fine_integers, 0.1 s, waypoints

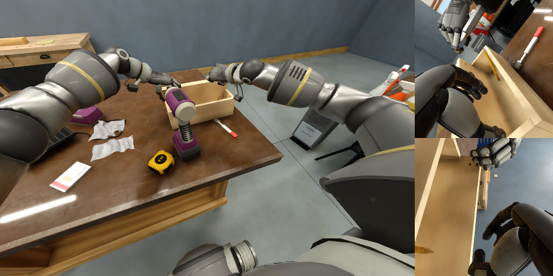R 724 -267 1053, 72 -25 -65, 50 83 23, 8, tips 15 24 90, 15 53 91, 5 37 55, -9 35 49, -18 34 44. L 726 -70 1026, 17 -19 -97, 3 98 -18, 52, tips 13 -7 105, 17 -72 106, 4 -72 105, -10 -72 103, -24 -75 92. Camera 199 -29 1328, 63 -24 -74, -36 -93 0
72433,-26669,105280,7228,21556,-165,802,1499,2436,9047,1505,5340,9119,531,3657,5481,-882,3500,4857,-1829,3437,4425,72632,-6993,102613,168,29516,-2785,5215,1289,-707,10515,1738,-7179,10563,372,-7185,10543,-1041,-7209,10264,-2359,-7473,9184

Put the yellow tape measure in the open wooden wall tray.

68805,-24834,109957,5454,24184,-180,1144,1462,2282,9056,1473,5668,9123,531,3641,6151,-882,3400,5356,-1738,3296,4758,69926,2839,103073,170,29502,-2842,8060,1285,1068,10227,1741,-8995,10373,369,-8984,10454,-1044,-9058,10155,-2257,-8540,8782
